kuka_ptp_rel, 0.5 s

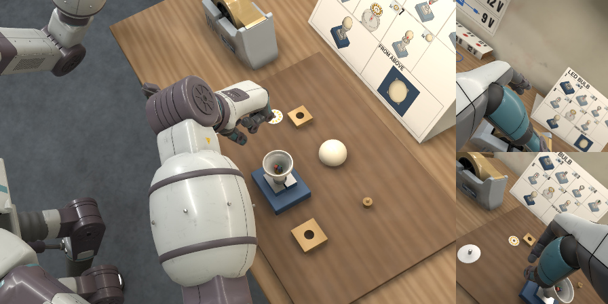R joints 107 59 -61 138 61 -83 54, 598 -134 117, 3 1 -100, 93 35 3, 0, tips 22 43 153, 24 73 155, 9 54 93. L joints 56 34 11 138 45 -84 91, 681 257 223, 50 -77 -40, -81 -58 10, 119, tips 21 13 152, 30 -130 154, 6 -130 154. Torso joints 280. Camera 460 -693 957, 9 53 -84, 92 -37 -14

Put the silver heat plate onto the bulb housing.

R: PTP_REL {A1 -1.03, A2 -12.82, A3 -5.90, A4 1.36, A5 -7.59, A6 -5.51, A7 7.02}
R: GRIP(0.5)
L: PTP_REL {A1 0.19, A2 0.03, A3 -0.08, A4 0.04, A5 -0.01, A6 -0.13, A7 0.10}
